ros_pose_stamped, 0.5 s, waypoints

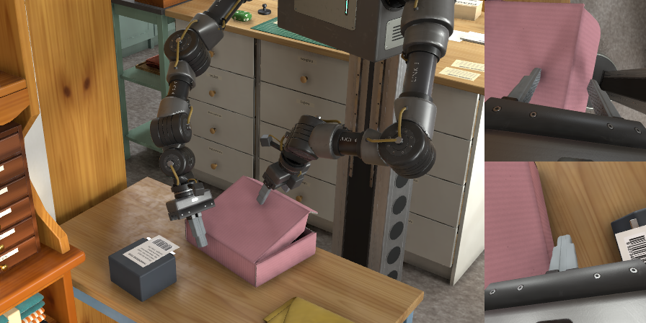R 544 25 59, 4 50 -86, 100 4 7, 0. L 329 48 130, 1 -47 -88, -100 -4 1, 78. Base. Camera 1425 1277 1109, -55 -68 -47, -78 63 0
right_pose: {position: {x: 0.5440, y: 0.0246, z: 0.0588}, orientation: {x: -0.661, y: -0.704, z: -0.203, w: 0.162}}
right_gripper: {position: 0.0000}
left_pose: {position: {x: 0.3293, y: 0.0478, z: 0.1298}, orientation: {x: 0.702, y: -0.669, z: 0.172, w: 0.172}}
left_gripper: {position: 0.0782}
base: {forward: 0.0000, left: 0.0000, turn_left: 0.000}

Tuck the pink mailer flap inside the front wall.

right_pose: {position: {x: 0.5437, y: 0.0247, z: 0.0590}, orientation: {x: -0.661, y: -0.704, z: -0.203, w: 0.162}}
right_gripper: {position: 0.0004}
left_pose: {position: {x: 0.3276, y: 0.0476, z: 0.1318}, orientation: {x: 0.697, y: -0.674, z: 0.191, w: 0.151}}
left_gripper: {position: 0.1097}
